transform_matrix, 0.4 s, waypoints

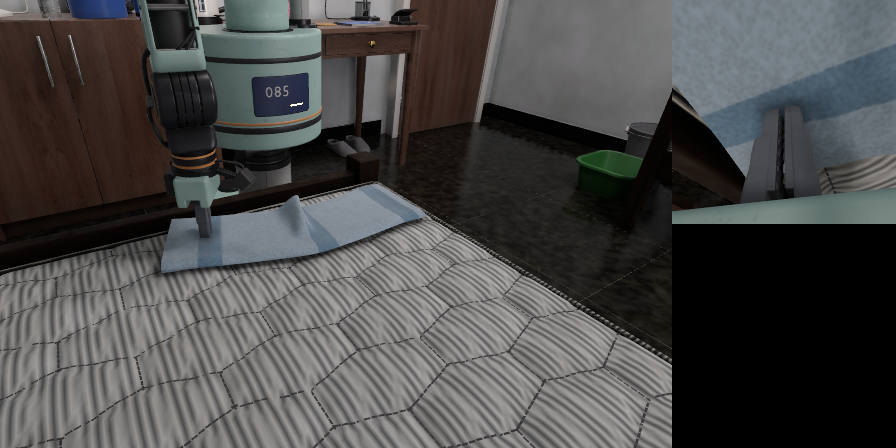R 480 -291 548, -1 0 -100, 89 -46 -1, 2. Camera 1078 -413 914, -74 46 -50, 52 86 2
matrix: 0.459 0.889 -0.006 0.480 0.889 -0.459 0.001 -0.291 -0.002 -0.006 -1.000 0.548; gripper: 0.002

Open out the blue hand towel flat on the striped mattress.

matrix: 0.236 0.972 0.004 0.502 0.972 -0.236 0.001 -0.325 0.002 0.003 -1.000 0.546; gripper: 0.007
